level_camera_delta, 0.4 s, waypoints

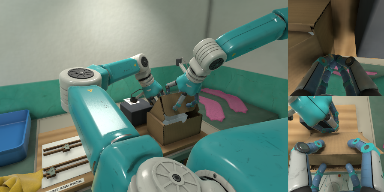R 125 248 594, -25 83 50, 89 40 -21, 69, tips 0 -41 123, 41 0 123, 0 42 123, -41 0 123. L 75 317 679, 47 88 10, -85 43 31, 0, tips 0 5 124, 5 0 124, 0 -5 122, -5 0 124. Base. Camera 415, 0 37 93, 100 0 0

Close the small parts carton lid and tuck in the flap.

R503517494511501505499t500500501i500500500m500500500r500500500 L500500500t500472477i463500464m500534468r537500464 B500500500
